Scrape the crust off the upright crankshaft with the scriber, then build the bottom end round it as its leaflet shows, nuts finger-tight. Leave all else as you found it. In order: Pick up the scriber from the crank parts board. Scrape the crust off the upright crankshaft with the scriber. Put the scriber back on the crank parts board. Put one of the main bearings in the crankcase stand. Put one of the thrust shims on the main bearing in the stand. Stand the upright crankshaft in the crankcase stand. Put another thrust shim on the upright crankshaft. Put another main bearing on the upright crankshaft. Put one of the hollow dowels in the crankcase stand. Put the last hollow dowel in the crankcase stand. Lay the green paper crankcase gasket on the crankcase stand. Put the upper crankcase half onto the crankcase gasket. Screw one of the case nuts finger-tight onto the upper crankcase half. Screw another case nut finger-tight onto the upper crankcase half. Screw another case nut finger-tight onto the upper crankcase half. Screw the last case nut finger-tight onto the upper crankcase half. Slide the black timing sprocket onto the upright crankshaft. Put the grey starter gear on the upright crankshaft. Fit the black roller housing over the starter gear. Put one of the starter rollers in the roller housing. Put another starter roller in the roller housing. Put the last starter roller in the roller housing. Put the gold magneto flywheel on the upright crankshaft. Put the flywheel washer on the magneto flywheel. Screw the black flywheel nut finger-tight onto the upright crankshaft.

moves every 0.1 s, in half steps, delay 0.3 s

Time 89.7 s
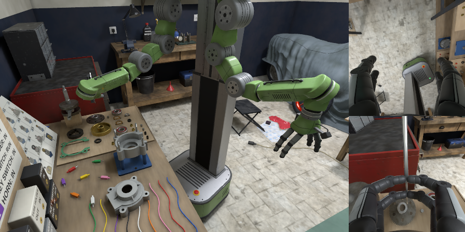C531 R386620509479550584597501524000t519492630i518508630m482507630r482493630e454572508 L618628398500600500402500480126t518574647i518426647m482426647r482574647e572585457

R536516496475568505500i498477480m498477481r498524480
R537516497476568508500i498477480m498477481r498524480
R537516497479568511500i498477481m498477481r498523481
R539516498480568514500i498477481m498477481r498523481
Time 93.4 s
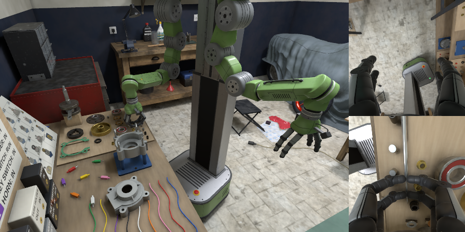C531 R444657486500600499413500451001t519491630i518508630m482507630r482493630e493597546 L618628398500600500402500480126t518574647i518426647m482426647r482574647e572584457

Rt500494500i500507500m500507500r500493500
Rt500496500
Rt499498500i500504500m500505500r500494500
Rr500497500
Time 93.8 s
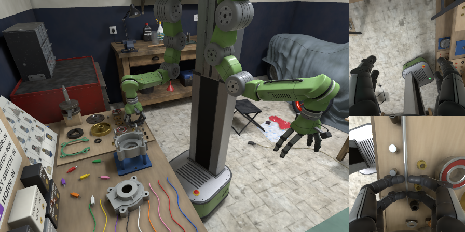C531 R444657486500600500413500451005t519489630i518510630m482509631r482491631e493597546 L618628398500600500402500480126t518574647i518426647m482426647r482574647e572584457

R499498502r500499500
R499488502
R499478502
R501468503
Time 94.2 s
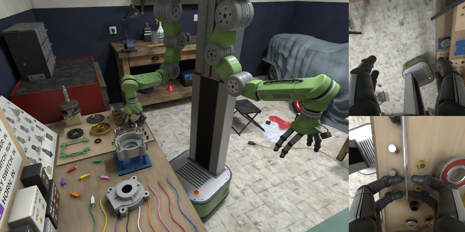C531 R444658486500600500413500451015t518485630i518515630m482515630r482484630e493597546 L618628398500600500402500480126t518574647i518426647m482426647r482574647e572584457

R499460502
R499454502
R499454502
R499470502
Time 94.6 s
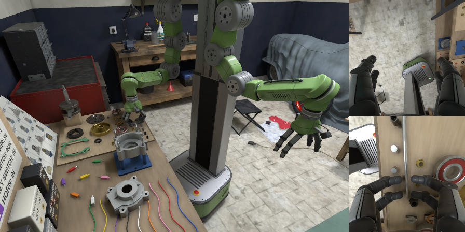C531 R444654486500600499413500451015t518485630i518515630m482515630r482484630e493597546 L618628398500600500402500480126t518574647i518426647m482426647r482574647e572584457

hold
hold
hold
Rt500499501
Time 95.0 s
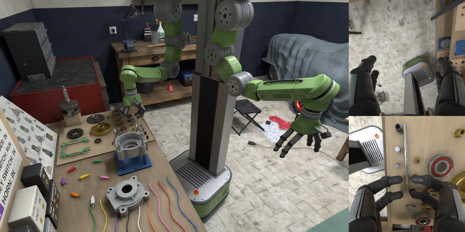C531 R444645486500600499413499451015t518485630i518515630m482516630r482484630e493595545 L618628398500600500402500480126t518574647i518426647m482426647r482574647e572584457

Rt500493506i500507506m500507506r500493506
Rt500479515i500524516m500524516r500476516
Rt500458517i500539517m500539517r500461517
Rt500453509i500545509m500545509r500455509
Rt500467500
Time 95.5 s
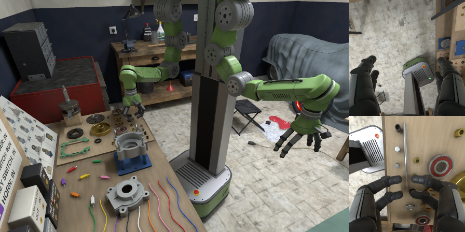C531 R444645486500600500413500451019t518483633i518517632m482517632r482483632e492595545 L618628398500600500402500480126t518574647i518426647m482426647r482574647e572584457

Rt500483497i500520497m500520497r500480497
Ri500509498m500509498r500491498
hold
hold
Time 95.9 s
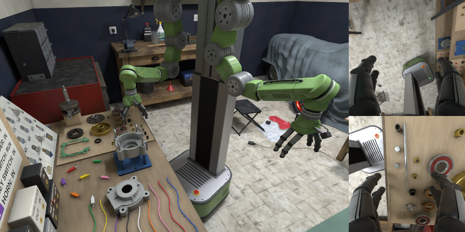C531 R444645486500600500413500451117t518432648i518565649m482565649r482435649e492595545 L618628398500600500402500480126t518574647i518426647m482426647r482574647e572584457

R486498486500488500500t500506500i500497500m500497500r500503500
R468494471500476500500t500513500i500491500m500491500r500509500
R458488459500466500500t500512500i500488500m500488500r500512500
R457484454500462500500t500509500i500489500m500489500r500511500
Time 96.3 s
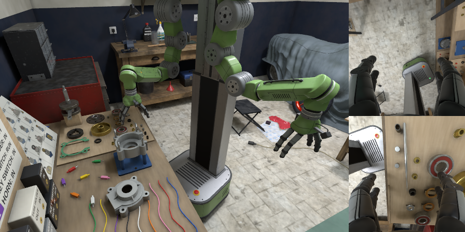C531 R444645486500600500413500451126t518426647i518574647m482574647r482426647e492595545 L618628398500600500402500480126t518574647i518426647m482426647r482574647e572584457

R458482452499460502500t500506500i500489500m500489500r500511500
R461484451499462502500t500504500i500489500m500489500r500511500
R461492451500462500500t500504500i500489500m500489500r500511500
R462502452498462499500t500506500i500489500m500489500r500511500
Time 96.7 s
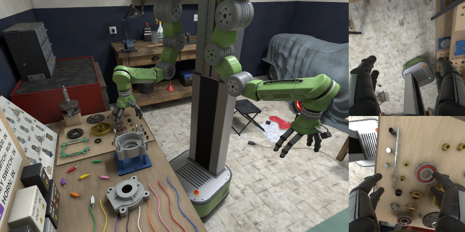C531 R436643478500600500425500433106t518440647i518561647m482561647r482439647e485594536 L618628398500600500402500480126t518574647i518426647m482426647r482574647e572584457

R473520464497470501500t500507500i500489500m500489500r500511500
R486532480497480501500t500508500i500496500m500496500r500504500
R496524494t500508500i500495500m500495500r500505500
Rt500509500
